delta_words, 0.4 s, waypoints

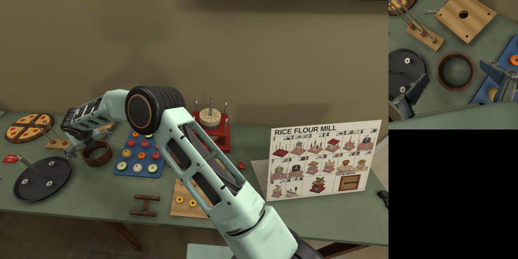R -459 624 497, -33 88 35, 73 0 68, 138. Base. Head 4 46. Camera 706, 0 72 69, 100 0 0

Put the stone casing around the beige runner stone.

R right 2 down 43 away 3 tipaway 0 B500500500
